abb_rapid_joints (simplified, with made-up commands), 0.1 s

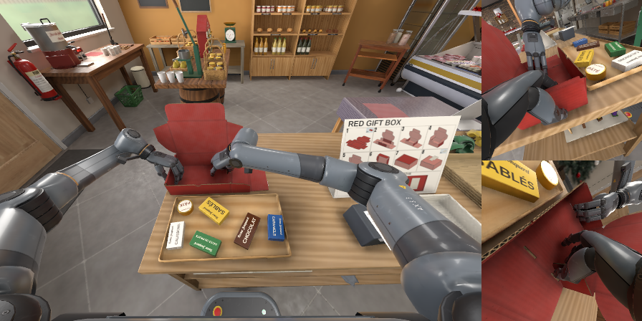R joints 63 34 -71 94 65 -52 -28, 589 63 847, 36 -11 -93, -5 99 -14, 29, tips 16 32 125, 29 109 121, 6 46 112, -15 79 121. L joints 48 58 -60 51 -49 88 90, 534 279 844, -31 -16 -93, -8 99 -14, 10, tips 12 -33 123, 25 -59 124, 6 -59 124, -14 -59 121. Torso joints 625. Base. Head 0 46. Camera 128 -1 1381, 70 0 -72, 0 -100 0
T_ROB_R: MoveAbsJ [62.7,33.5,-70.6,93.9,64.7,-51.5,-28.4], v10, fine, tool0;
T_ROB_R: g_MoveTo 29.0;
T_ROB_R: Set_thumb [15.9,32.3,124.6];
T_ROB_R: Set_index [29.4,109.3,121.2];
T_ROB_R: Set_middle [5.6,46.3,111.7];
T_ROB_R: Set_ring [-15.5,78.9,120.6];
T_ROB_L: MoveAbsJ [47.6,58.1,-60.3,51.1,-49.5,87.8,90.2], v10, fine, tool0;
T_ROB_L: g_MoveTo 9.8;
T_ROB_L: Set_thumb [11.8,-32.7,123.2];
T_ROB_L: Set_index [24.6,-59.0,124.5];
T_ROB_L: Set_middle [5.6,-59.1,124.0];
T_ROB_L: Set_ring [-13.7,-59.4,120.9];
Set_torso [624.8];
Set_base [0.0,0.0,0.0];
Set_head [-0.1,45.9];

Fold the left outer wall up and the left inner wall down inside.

T_ROB_R: MoveAbsJ [62.9,32.7,-71.6,93.0,64.0,-52.1,-28.1], v60, fine, tool0;
T_ROB_R: g_MoveTo 14.1;
T_ROB_R: Set_thumb [18.3,47.3,120.5];
T_ROB_R: Set_index [29.4,108.1,121.7];
T_ROB_R: Set_middle [5.6,38.3,105.8];
T_ROB_R: Set_ring [-15.2,79.0,120.5];
T_ROB_L: MoveAbsJ [48.3,58.6,-60.1,51.6,-49.4,88.5,91.3], v40, fine, tool0;
T_ROB_L: g_MoveTo 9.0;
T_ROB_L: Set_thumb [19.6,-34.0,123.9];
T_ROB_L: Set_index [24.7,-59.6,124.6];
T_ROB_L: Set_middle [5.6,-59.7,124.5];
T_ROB_L: Set_ring [-13.7,-58.8,120.8];
